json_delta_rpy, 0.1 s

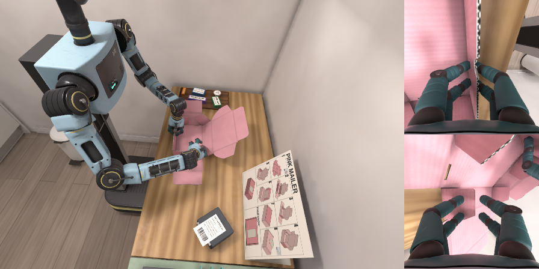R 487 -62 82, 20 74 -65, -55 63 55, 26, tips 19 -20 131, 19 22 131, -19 21 131, -19 -22 131. L 334 64 37, -11 0 -99, -99 -4 11, 0, tips 19 5 130, 19 -8 130, -19 -7 130, -19 6 131. Base. Camera 481 -644 950, 1 61 -79, 100 6 6

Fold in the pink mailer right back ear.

{"right": {"position": {"x": 2.0, "y": 5.7, "z": -3.0}, "grip": 0.24}, "left": {"position": {"x": 0.1, "y": 0.3, "z": -0.1}}}
